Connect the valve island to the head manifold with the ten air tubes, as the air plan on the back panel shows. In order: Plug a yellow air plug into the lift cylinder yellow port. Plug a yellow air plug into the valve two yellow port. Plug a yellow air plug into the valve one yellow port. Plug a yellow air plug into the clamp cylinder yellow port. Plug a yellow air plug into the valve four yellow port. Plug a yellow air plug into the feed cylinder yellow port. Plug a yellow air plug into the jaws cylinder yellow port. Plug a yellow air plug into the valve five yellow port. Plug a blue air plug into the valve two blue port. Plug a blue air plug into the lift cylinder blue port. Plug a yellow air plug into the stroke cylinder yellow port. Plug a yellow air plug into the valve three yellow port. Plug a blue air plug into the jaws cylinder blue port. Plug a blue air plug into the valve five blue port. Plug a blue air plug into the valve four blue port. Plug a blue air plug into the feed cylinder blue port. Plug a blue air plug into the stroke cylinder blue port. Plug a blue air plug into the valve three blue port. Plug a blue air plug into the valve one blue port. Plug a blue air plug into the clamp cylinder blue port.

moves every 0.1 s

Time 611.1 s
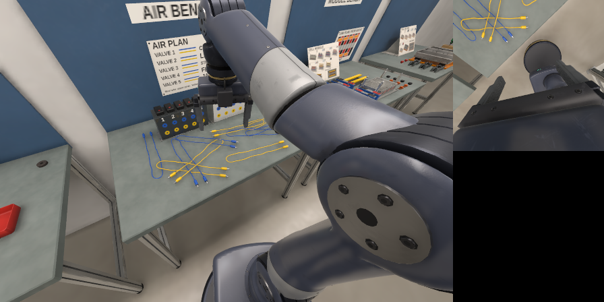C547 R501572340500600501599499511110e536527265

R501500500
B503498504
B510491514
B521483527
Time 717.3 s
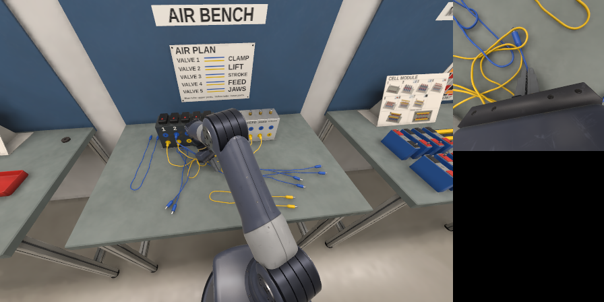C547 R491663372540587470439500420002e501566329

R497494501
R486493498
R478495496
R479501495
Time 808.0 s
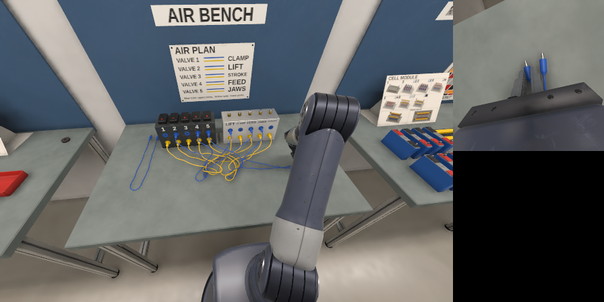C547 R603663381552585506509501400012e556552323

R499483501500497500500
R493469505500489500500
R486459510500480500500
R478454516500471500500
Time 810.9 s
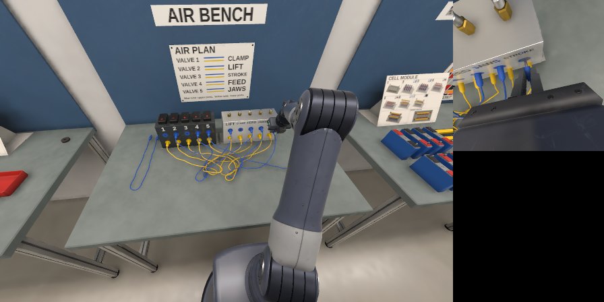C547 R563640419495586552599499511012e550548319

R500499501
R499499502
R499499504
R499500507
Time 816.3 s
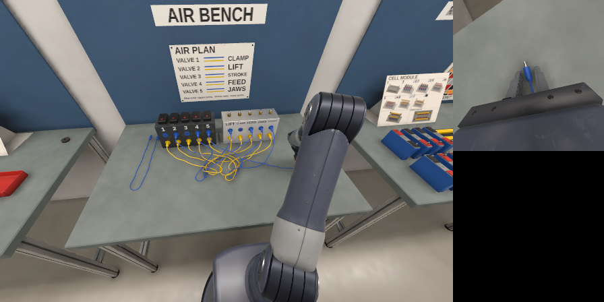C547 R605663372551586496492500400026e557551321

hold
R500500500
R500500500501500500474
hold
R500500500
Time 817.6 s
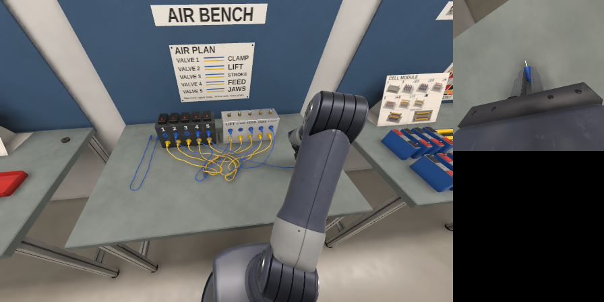C547 R604660372551586497493501400012e556549319

R479462502500493500500
R468458505500490500500
R459460506499488501500
R453463507499487500500
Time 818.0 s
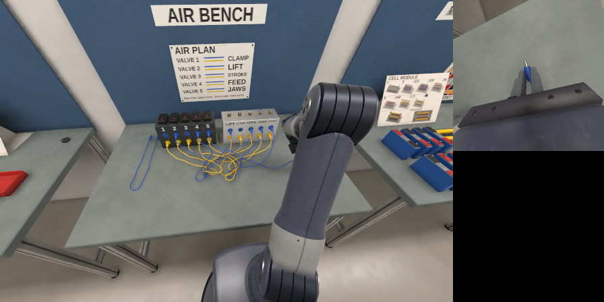C547 R591643375551586504507501400012e547540309

R452466507500486500500
R451466507500485501500
R452466507500484501500
R452466508500482500500
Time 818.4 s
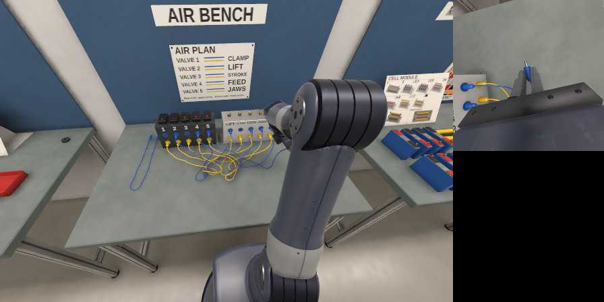C547 R570628378548586516530501404012e538534298

R452467508500482500500
R452467508500482501500
R451467508500480501500
R451470508500480500500
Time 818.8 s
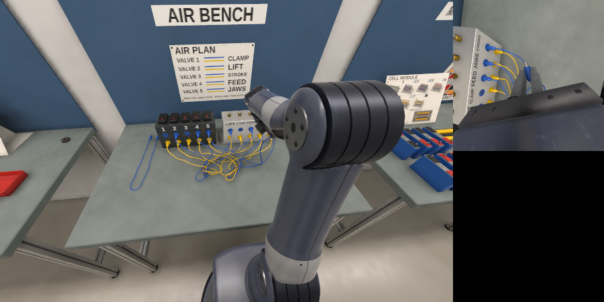C547 R549614381542586529555501417012e534531288

R448474509500480500500
R445482509500480501500
R443490509500480501500
R444502510500480500500
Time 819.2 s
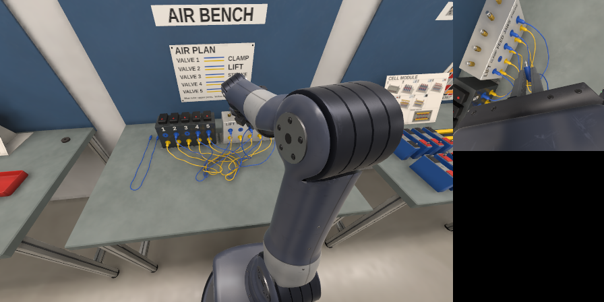C547 R528606385533586539575500434012e530530286

R445511510500480500500
R446519509500480501500
R446523509500481501500
R446525509500481501500
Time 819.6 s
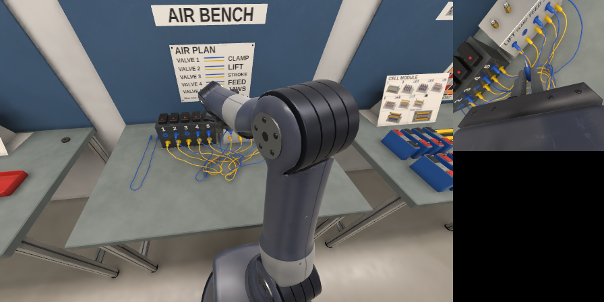C547 R501613389519586547593500462012e523533291

R446526509500481500500
R448525509500483500500
R447526509500484501500
R448525509500485501500
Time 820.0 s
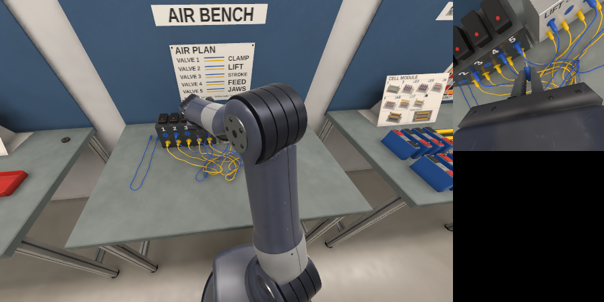C547 R478624393507586550599499487012e514538300

R448526511500485501500
R454525514501487501500
R462524516501490501500
R473520516500493501500
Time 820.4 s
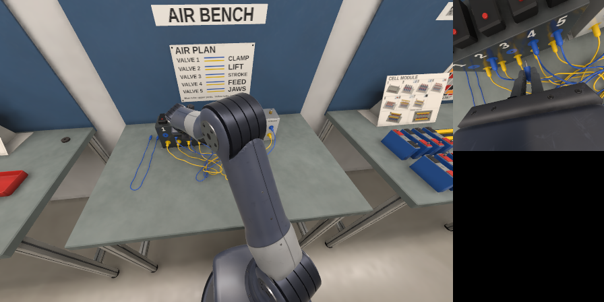C547 R459633398498586551600500505012e504547309

R482516516500495500500
R492510513500497500500
R497507509500498501500
R500503506
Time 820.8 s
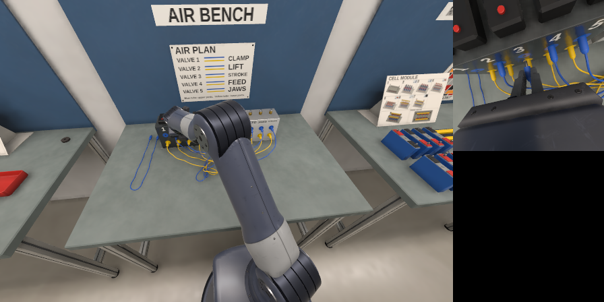C547 R452639404494586550599500512012e500553315

R500501503
hold
hold
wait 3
R502498499
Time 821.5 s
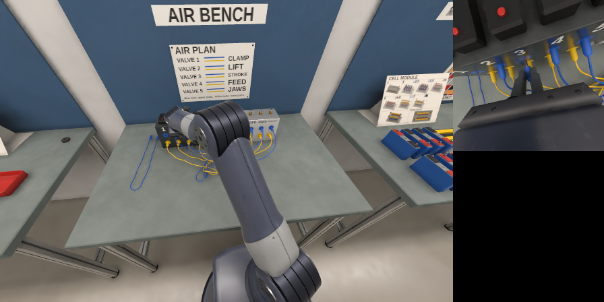C547 R451640406494586550599500512012e500554315

hold
R502499499
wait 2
R501498501
R501497503
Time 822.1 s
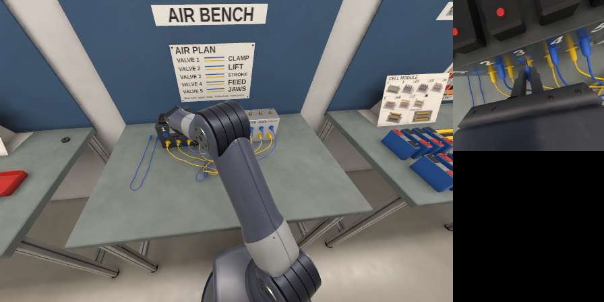C547 R452640406494586550599500512012e500554315

hold
R501498501
R501499502
R501499505
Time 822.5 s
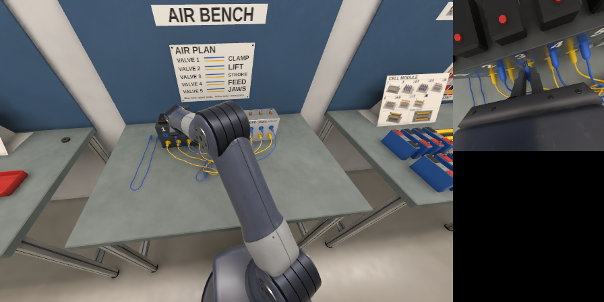C547 R452640407494586550599500512012e500554316

R500499507
R500499509501500500500
R500499510
R500499510
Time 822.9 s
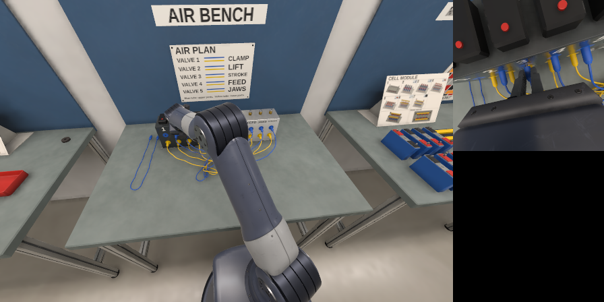C547 R451640410494587549599500512012e499556318

R500499510
R500499509
hold
hold
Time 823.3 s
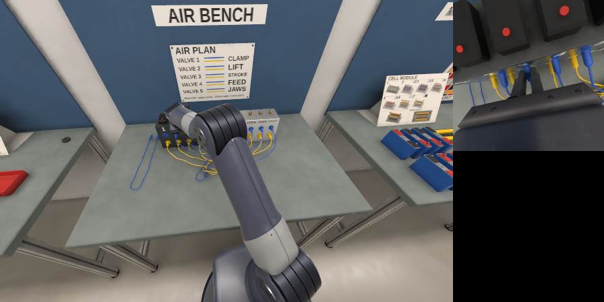C547 R451640411494587549599500512012e499557319

R501499503
R501499500
R501499499
hold
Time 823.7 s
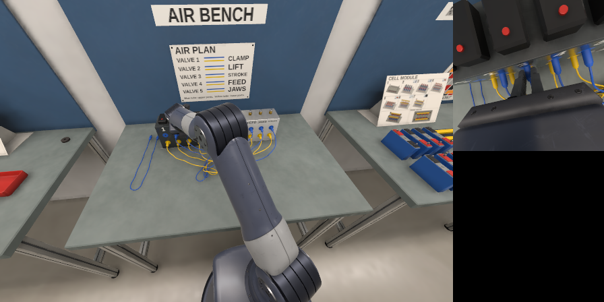C547 R451640410494586550599500512012e499556318

hold
R502498500500500500513
hold
R501499499
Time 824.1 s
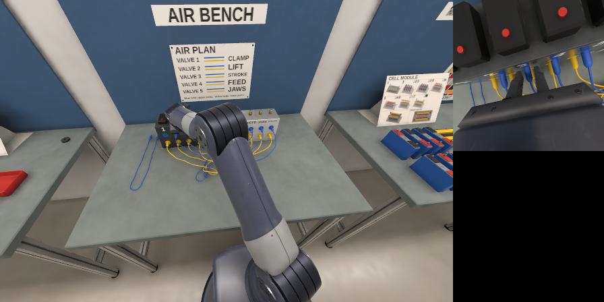C547 R451640411494586550599500512025e499556318

hold
R501496497
R502491493
R503483487
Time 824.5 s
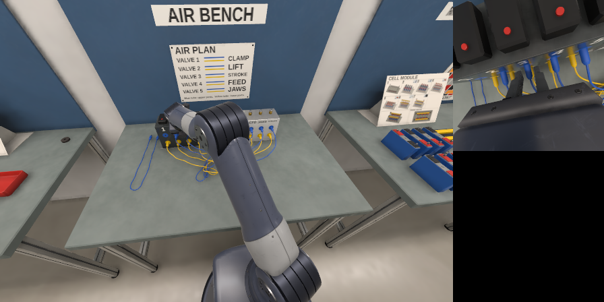C547 R452638409494586550599500512025e500555317

R503475481
R503476482
R502484488
R502493495
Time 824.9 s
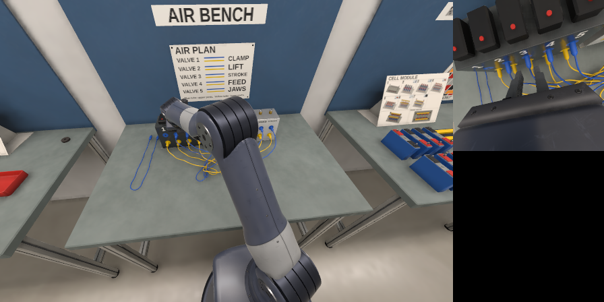C547 R452630403494586550599500512025e502549311

hold
hold
hold
B500502500
B500510500
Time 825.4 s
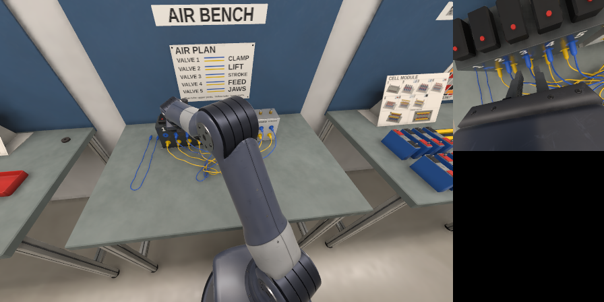C547 R452629403494586550599500512025e502549311

B500520500
B500531500
B500541500
B500550500
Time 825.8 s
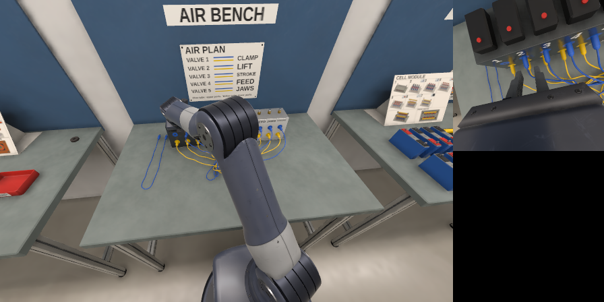C547 R452629403494586550599500512025e502549310

B500556500
B500561500
B500565500
B500568500
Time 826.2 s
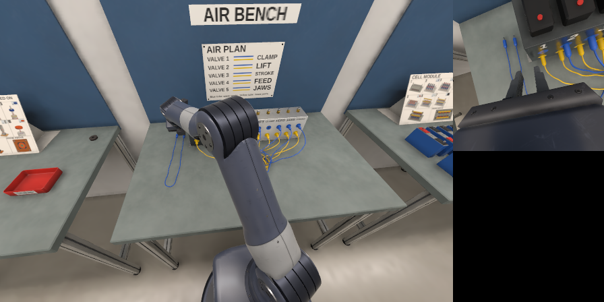C547 R452629403494586550599500512025e506549311

B500567500
B500565499
R502499499 B500560499
B500555500
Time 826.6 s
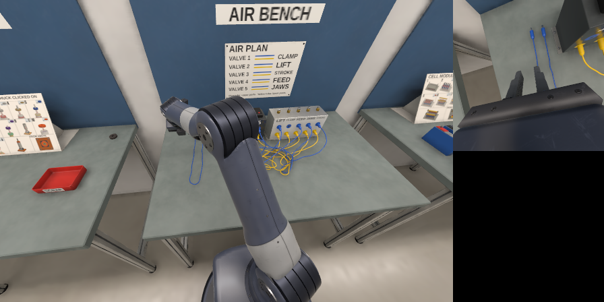C547 R453629403494586550599500512025e506549311

B500550500
B500542500
B500532500
B500522500
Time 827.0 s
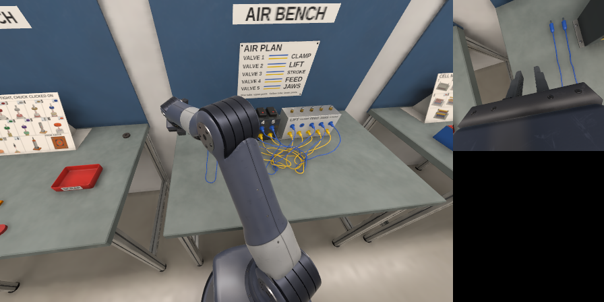C547 R453629403494586550599500512025e504548311

B500511500
hold
hold
hold
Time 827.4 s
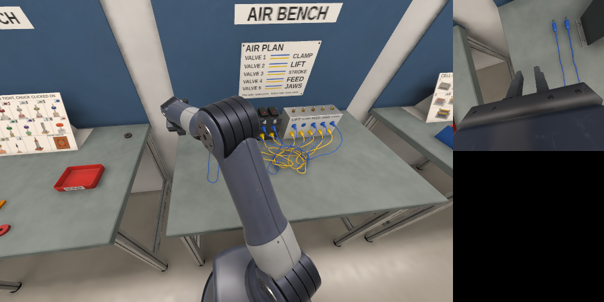C547 R453629403494586550599500512025e503548310

hold
hold
hold
R505502505
R510507513
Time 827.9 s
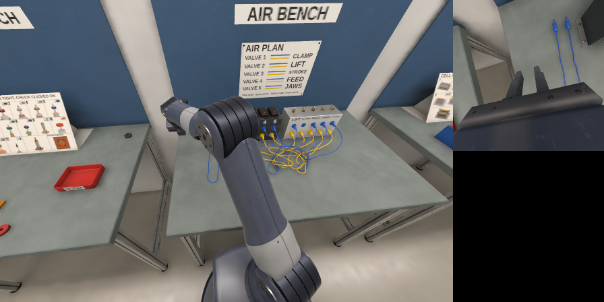C547 R452629403494586550599500512025e503549311

R518514525500501500500
R524519536500502500500
R529524544500503500500
R531526547
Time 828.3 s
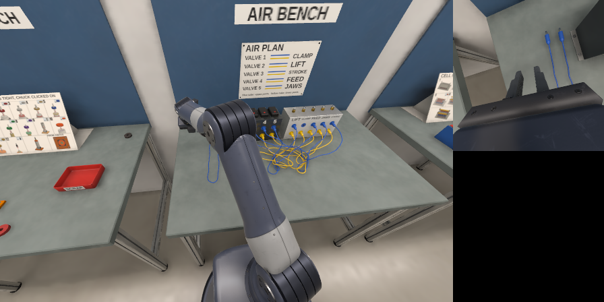C547 R462638418496587550600500509025e504557322

R530524543501502501500
R527521538501503501500
R521517531
R516512523
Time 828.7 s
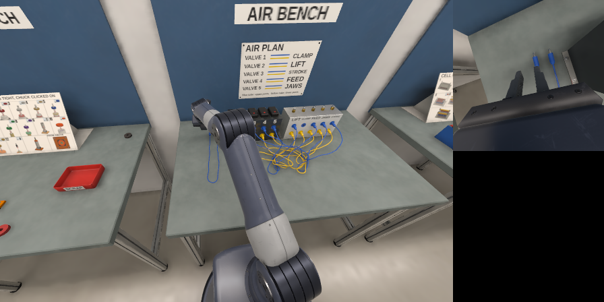C547 R473648435497586550600500506025e507569333

R512507516
R508505510
R505503505500501500500
R503500503
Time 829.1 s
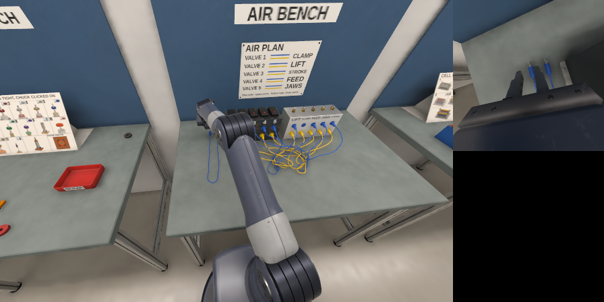C547 R476651441497586550600500506025e508574337

hold
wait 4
R500499499
hold
hold
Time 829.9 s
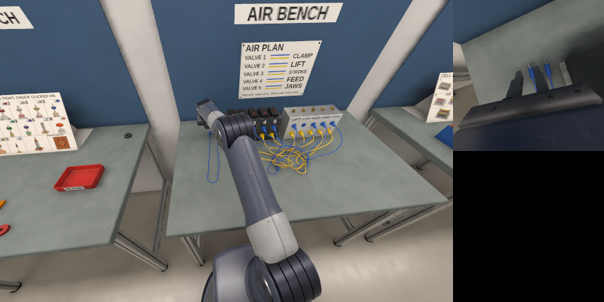C547 R476651441497586550600500505025e508575337

hold
R501506499
R501514499
R502521499500500499500
R502522500
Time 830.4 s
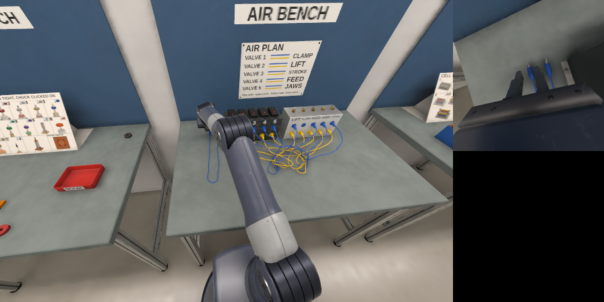C547 R477656441498586550600500505025e507577339

R501518499
R501512499
R501506499
R501503499
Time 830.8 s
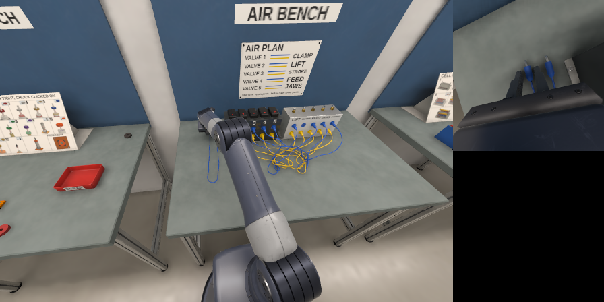C547 R477663441498586550600499506025e507580340

hold
R501499499500500500474
hold
hold
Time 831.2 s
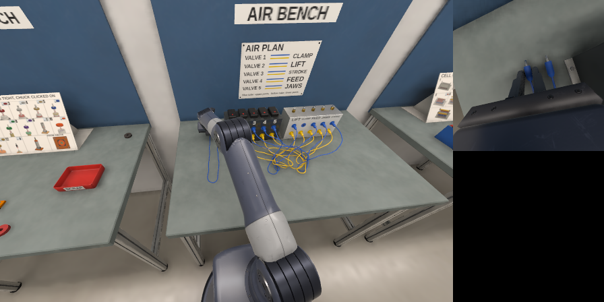C547 R477663441498586550600499506014e507580340

hold
hold
hold
R501492499
R501484496
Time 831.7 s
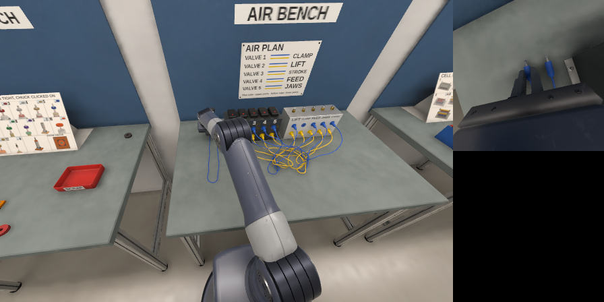C547 R477662441498586550600499506012e507579340

R502475484
R504471470
R506474455
R507483446500499500500
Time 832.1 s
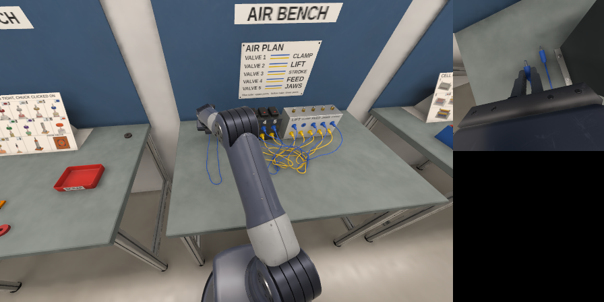C547 R478652429498586551600500506012e509564330

R508489441
R510491441499499501500
R517490444499498500500
R526487449
